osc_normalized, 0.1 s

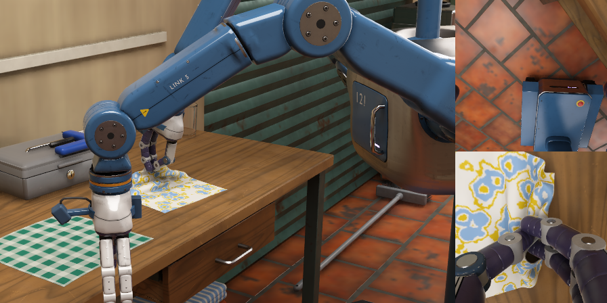R 530 -347 63, 22 -29 -93, 57 -74 37, 0, tips 0 -5 146, 12 -1 146, -12 3 147. L 660 225 70, 0 0 -100, 0 -100 0, 126, tips 0 75 145, 12 -74 147, -12 -74 147. Camera 717 1200 567, -21 -93 -29, -98 22 1

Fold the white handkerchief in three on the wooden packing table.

[-0.026, 0.034, 0.000, -0.030, 0.007, -0.025, 1.00, 0.000, 0.000, 0.000, 0.000, 0.000, 0.000, 0.000, 0.000, 0.000, 0.000, 0.000, 0.000, 0.000, 0.000, 0.000, -1.00, 0.000, 0.000, 0.000, 0.000, 0.000, 0.000, 0.000, 0.000, 0.000]
